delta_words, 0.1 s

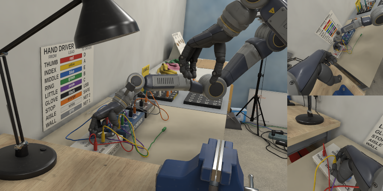R -112 447 965, 7 88 -47, -99 0 -14, 0, tips 18 36 106, 19 58 109, 6 45 63, -10 44 56, -22 42 51. L 160 161 762, -5 100 -2, 70 2 -72, 47, tips 15 -16 124, 21 -78 125, 4 -78 126, -12 -78 122, -27 -80 110. Base. Camera 500, 2 28 96, 100 -6 0

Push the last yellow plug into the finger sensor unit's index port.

R right 2 down 12 tipaway 0 close 1t502518490i503481487m500500500r500500500l500500500 L right 0 tipaway 0 open 1t500500500r499500500l500500500 B500500500
